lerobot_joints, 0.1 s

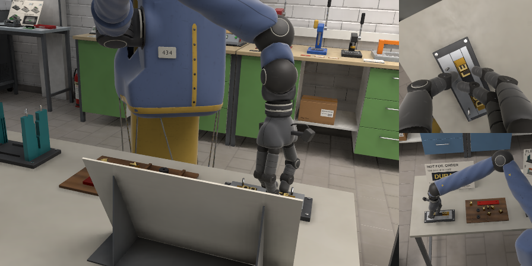R joints 119 5 -129 88 -51 23 -125, 861 84 925, 13 5 -99, 48 -88 2, 13, tips 0 -28 176, 15 23 180, -15 -7 164. Torso joints 605. Base. Camera 1599 -323 1358, -90 26 -35, 26 97 4
{"j1.pos": 119.1, "j2.pos": 4.7, "j3.pos": -128.9, "j4.pos": 87.6, "j5.pos": -50.9, "j6.pos": 23.3, "j7.pos": -124.8, "grip.pos": 8, "thumb_x.pos": 0.0, "thumb_y.pos": -27.6, "thumb_z.pos": 176.2, "index_x.pos": 15.2, "index_y.pos": 22.7, "index_z.pos": 179.6, "middle_x.pos": -15.2, "middle_y.pos": -7.2, "middle_z.pos": 163.6, "t1.pos": 605.3, "forward.pos": 0.0, "left.pos": 0.0, "turn_left.pos": 0.0}

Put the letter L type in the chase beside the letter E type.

{"j1.pos": 119.1, "j2.pos": 4.7, "j3.pos": -128.9, "j4.pos": 87.6, "j5.pos": -50.9, "j6.pos": 23.3, "j7.pos": -124.9, "grip.pos": 7, "thumb_x.pos": 0.0, "thumb_y.pos": -24.9, "thumb_z.pos": 176.9, "index_x.pos": 15.2, "index_y.pos": 24.6, "index_z.pos": 178.6, "middle_x.pos": -15.2, "middle_y.pos": -7.7, "middle_z.pos": 164.0, "t1.pos": 605.3, "forward.pos": 0.0, "left.pos": 0.0, "turn_left.pos": 0.0}
